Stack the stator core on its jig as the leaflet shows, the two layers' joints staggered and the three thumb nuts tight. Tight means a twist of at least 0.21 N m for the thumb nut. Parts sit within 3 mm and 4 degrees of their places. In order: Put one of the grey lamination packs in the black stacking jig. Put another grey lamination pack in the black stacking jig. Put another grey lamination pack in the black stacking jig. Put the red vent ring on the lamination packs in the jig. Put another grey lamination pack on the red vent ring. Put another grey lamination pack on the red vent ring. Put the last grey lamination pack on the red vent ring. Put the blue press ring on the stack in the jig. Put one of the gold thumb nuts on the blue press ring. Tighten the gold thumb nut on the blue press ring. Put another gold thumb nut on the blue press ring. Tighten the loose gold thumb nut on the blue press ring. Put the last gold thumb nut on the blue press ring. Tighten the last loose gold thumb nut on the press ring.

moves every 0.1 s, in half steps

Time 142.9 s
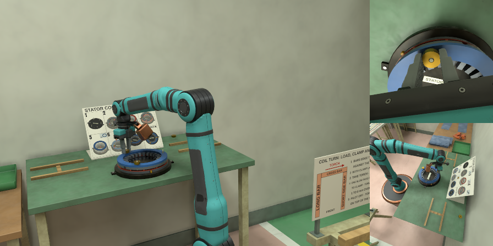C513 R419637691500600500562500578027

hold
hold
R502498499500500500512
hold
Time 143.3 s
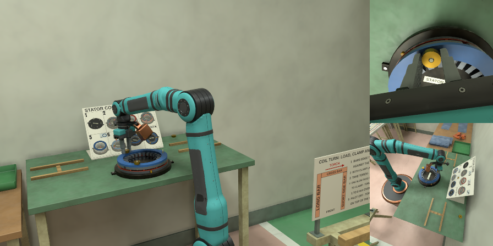C513 R419637692500600500563500578039

hold
hold
hold
R502496499500472500500
R502496499500428500500
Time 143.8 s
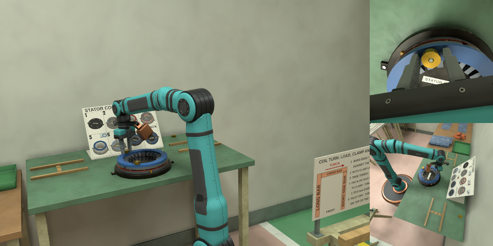C513 R419637692500600500557500582039

R502498499500388500500
R501498497500368500500
R501498497500360500500
R501498497500358500500
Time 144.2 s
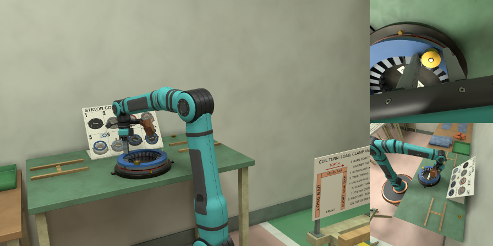C513 R419637692500600499486501599039

R502498499501358502500
R502498499501358502500
R502498499501358502500
R501496497503358501500
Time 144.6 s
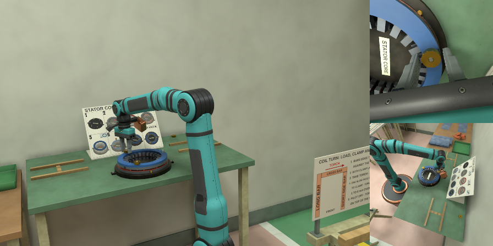C513 R419637692500600499418500558039

R501498497503358501500
R501496497500358500500
R502498499500358500500
R502498499500358500500
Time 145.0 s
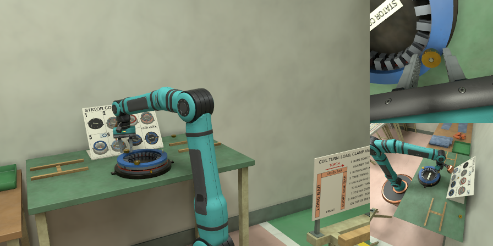C513 R419637692501600500402501480039

R502498499501358502500
R502496499501358502500
R502498499498358501500
R502498499498358501500
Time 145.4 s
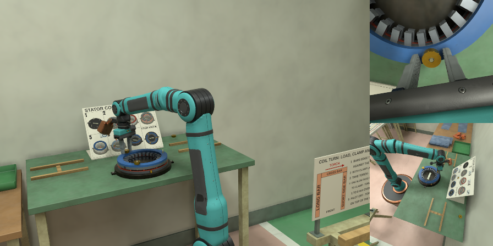C513 R419637692500600500448500415039

R502498499498358501500
R502498499500358500500
R502496499500358500500
R501498497500358500500
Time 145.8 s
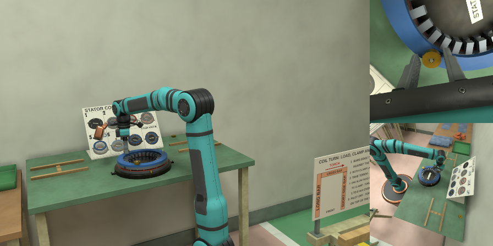C513 R419637692500600500527500404039

R502498499498360501500
R502498499498360501500
R502498499500358500500
R500498500500358500500
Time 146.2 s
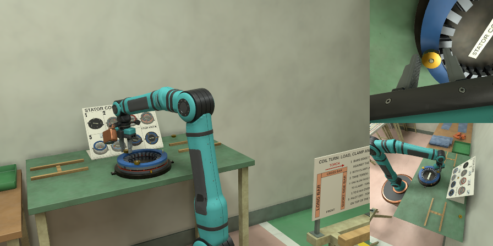C513 R419637692500600500588500453039

R501498497500358500500
R499498498499358498500
R502498499499364498500
R502496499500394500500
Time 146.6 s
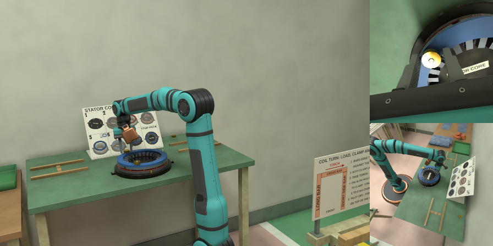C513 R419637692500600500595500531039

R502496499500430500461
hold
hold
hold
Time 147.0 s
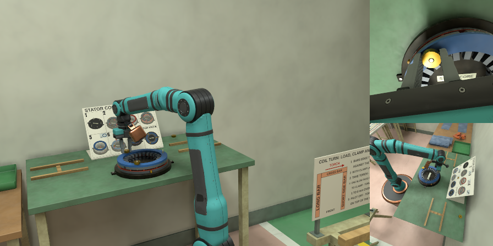C513 R419637692500600500586500551029

R502498499500506500500
R502498499500544500500
R502498499500588500500
R502498499500622500500
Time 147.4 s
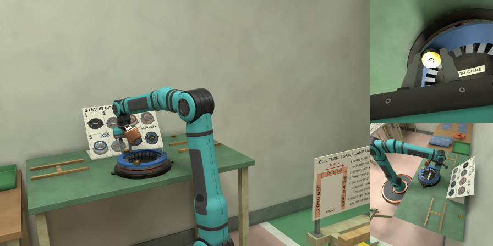C513 R419637692500600500597500523029

R502498499500634500500
R502498499500638500500
R502498499499640498500
R502498499500640500500
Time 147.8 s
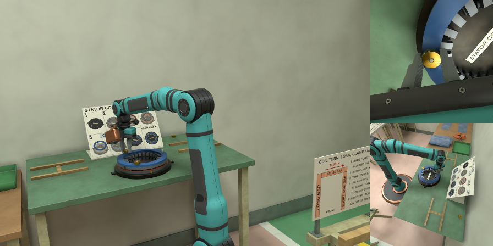C513 R419637692500600500585500447029

R502498499500640500500
R502498499500640500500
R502498499500640500500
R502498499500640500500
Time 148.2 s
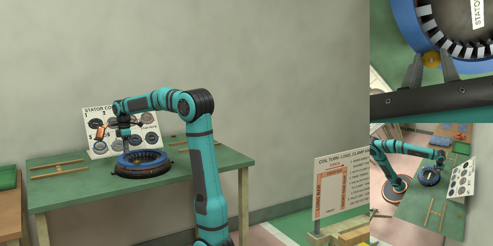C513 R419637692500600500521500402029

R502498499500640500500
R502498499500640500500
R502498499500640500500
R502498499500640500500
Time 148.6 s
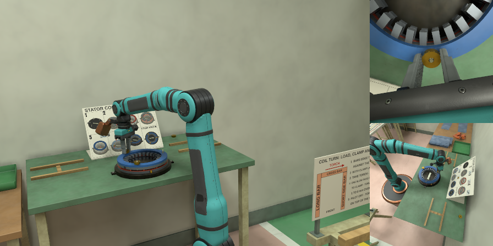C513 R419637691500600500444500417029

R502498499500640500500
R502498499502640499500
R502498499502640499500
R502498499500642500500
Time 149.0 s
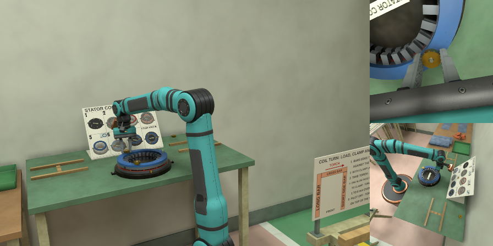C513 R419637691500600500401500483029

R502498499500642500500
R502498499500640500500
R502498499499640498500
R502498499499640498500
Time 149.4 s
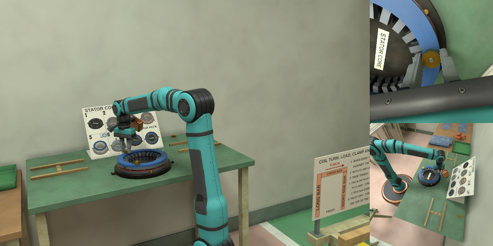C513 R419637691499600500420500560029

R502498499499640498500
R502498499499640498500
R502498499499640498500
R502498499499640498500
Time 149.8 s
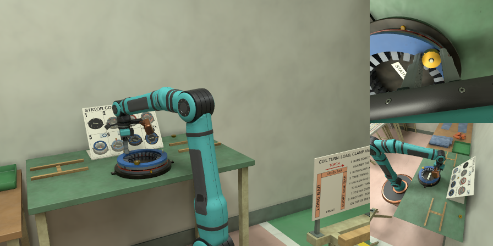C513 R419637691500600500488500599029

R502498499500640500500
R502498499500640500500
R502498499500612500500
R504498499498570501500
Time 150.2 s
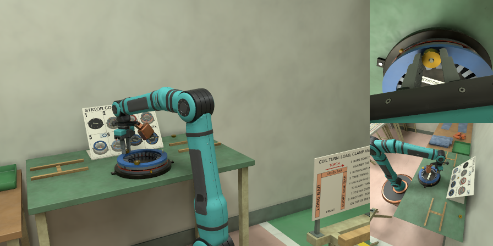C513 R419637692500600500557500582029

hold
hold
hold
hold
R502498499500498500510
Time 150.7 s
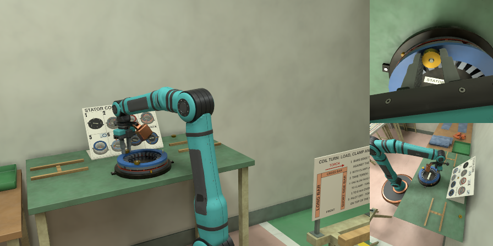C513 R419637692500600500564500577029

hold
hold
hold
R501498497500490500500
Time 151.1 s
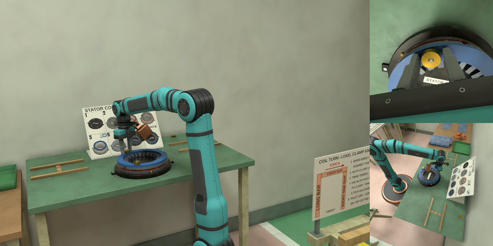C513 R419637692500600500563500578039

R501498497500450500500
R501496497500408500500
R502496499500376500500
R502498499500362500500
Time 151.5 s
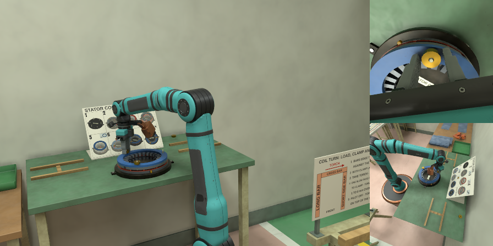C513 R419637692500600500518500598039

R502498499500358500500
R501498497500358500500
R501498497500358500500
R501498497501358502500
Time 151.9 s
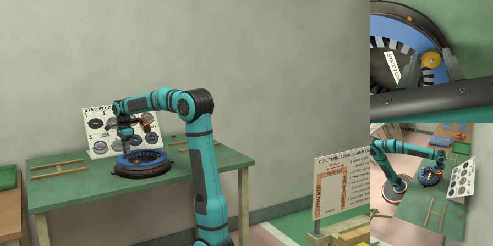C513 R419637691500600499440501580039

R502498499501358502500
R502496499501358502500
R502496499501358502500
R502498499501358502500
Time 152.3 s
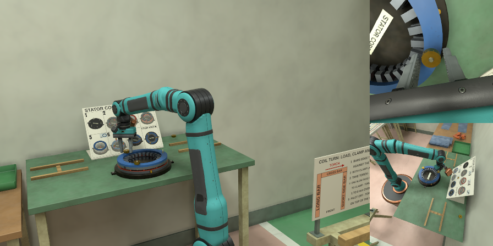C513 R419637692500600499401500511039

R502498499501358502500
R502498499501358502500
R501498497500358500500
R501498497500358500500
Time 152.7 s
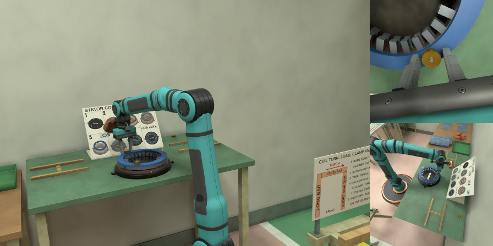C513 R419637692500600500424500435039

R501498497500358500500
R502496499501358502500
R502496499501358502500
R502498499498360501500
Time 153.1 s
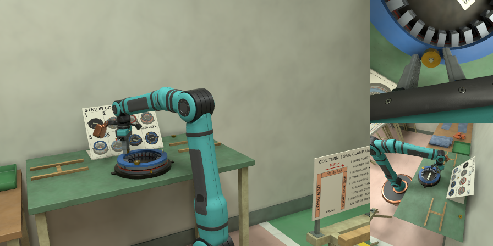C513 R419637691500600501496501400039

R502498499500360500500
R502498499500358500500
R502498499500358500500
R502498499499358498500
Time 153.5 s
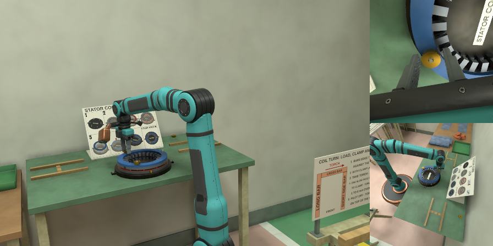C513 R419637691500600501570501428039

R502498499499358498500
R502498499499358498500
R502496499500358500500
R502498499500358500500
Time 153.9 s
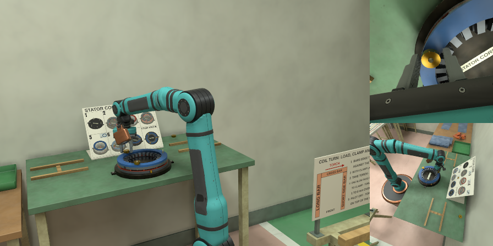C513 R419637692500600500600500502039

R499498498500378500500
R499498498499412498500
R499498498499450498461
hold
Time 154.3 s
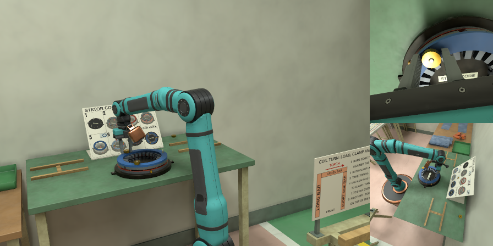C513 R419637692500600500587500549027

R502498499500492500500
hold
R502498499500524500500
R502498499500566500500
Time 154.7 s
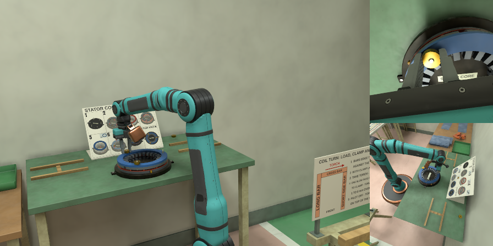C513 R419637692500600500589500545027

R502498499500606500500
R502496499500628500500
R502498499500636500500
R501498497500638500500
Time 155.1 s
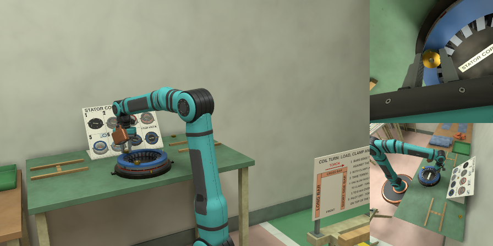C513 R419637692500600500597500475027

R501498497500638500500
R501498497500638500500
R502496499500638500500
R502496499500638500500
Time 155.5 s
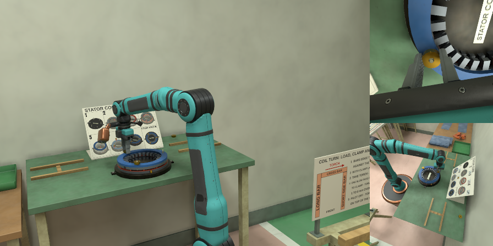C513 R419637692500600500550500413027

R502496499500638500500
R502498499500638500500
R502498499500638500500
R502496499500640500500
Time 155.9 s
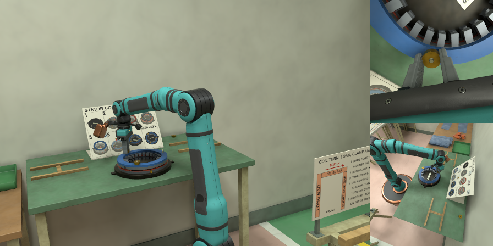C513 R419637691500600500473500404027

R502496499500640500500
R502496499500638500500
R502496499500638500500
R502496499500638500500
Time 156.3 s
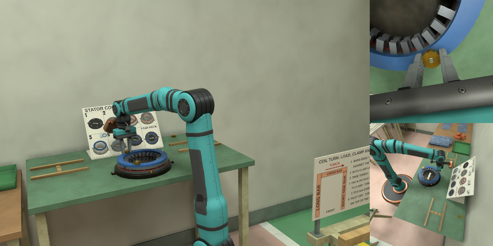C513 R419638691500600500412500452027

R502496499500638500500
R502496499500638500500
R502496499500638500500
R502496499500640500500
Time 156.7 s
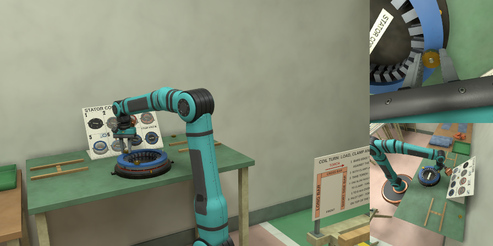C513 R419638691500600500404500529027

R502496499500640500500
R502496499500640500500
R502496499500638500500
R502496499500640500500
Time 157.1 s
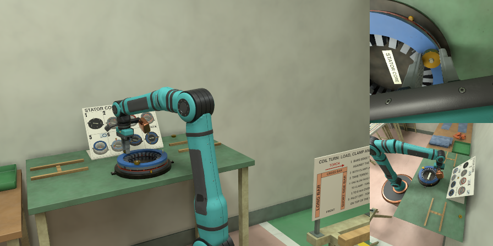C513 R419638691500600500453500588027

R502496499500640500500
R502496499500640500500
R502496499498618501500
R502498499498576501500
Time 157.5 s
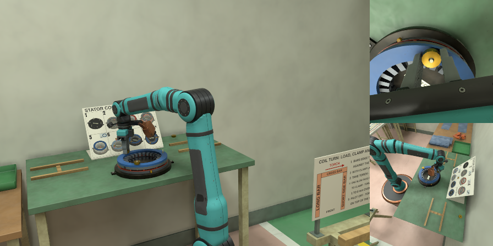C513 R419637691500600501524500597030

R502498499
hold
R502498499500504500500
hold
hold
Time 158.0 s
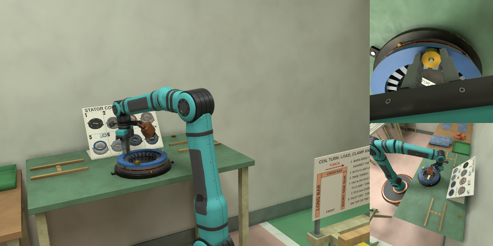C513 R419637691500600500533500595029

R502498499500502500516
hold
hold
R502498499500500500500
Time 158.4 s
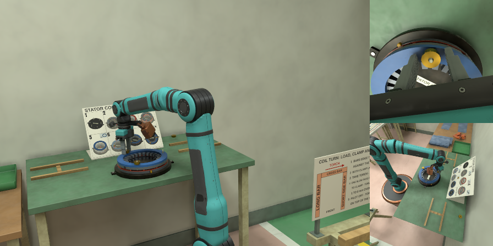C513 R419638692500600500533500594045

R501496497
R501484497
R504470500
R520456518500496500500
R539452541500492500497
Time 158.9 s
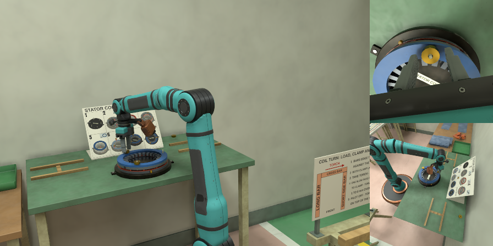C513 R420634692500600500533500594045

R566464574500486500500
R588478599500480500500
R606492616500478500500
R612496622502476499500
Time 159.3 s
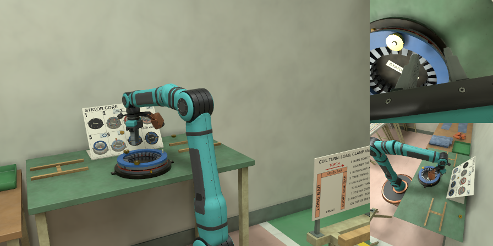C513 R432630707500600499523501597042

R615498624502476499500
R615498624502476499500
R615498624502476499500
R615498624502476499500
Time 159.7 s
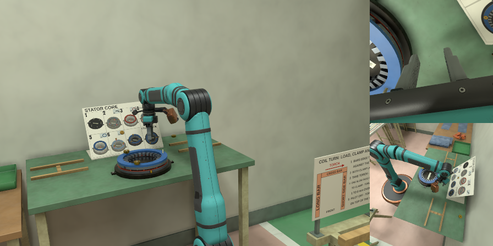C513 R450630727499600499510501600042

R613498624502476499500
R613498624502476499500
R613498624501476497500
R613498624501476497500
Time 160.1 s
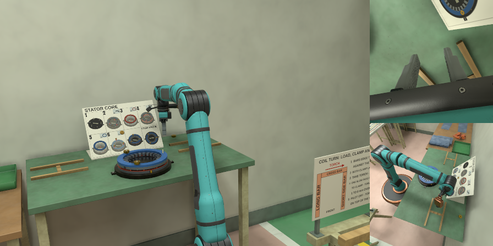C513 R469629748499600499496501600042

R606502629502476499500
R595506635502474499500
R569516645502474499500
R542524651502474499500
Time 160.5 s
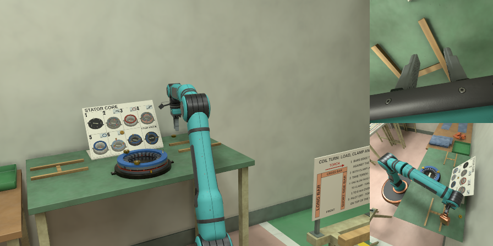C513 R485630770499600499481501598042

R504536654502474499500
R475542650502474499500
R457544636502478499500
R452540618502480499500
